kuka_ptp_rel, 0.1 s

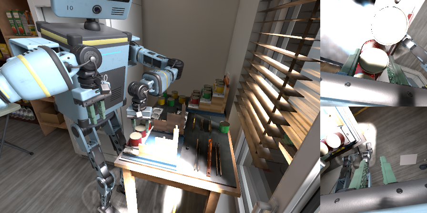R joints 94 62 -68 138 99 -103 76, 298 -247 257, 0 0 -100, 1 -100 0, 28. L joints 89 7 -97 105 76 -86 33, 324 -43 90, 1 0 -100, -92 -40 -1, 52. Torso joints 502. Base. Camera 720 -542 551, -44 77 -46, 86 51 2

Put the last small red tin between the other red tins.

L: GRIP(42.8)
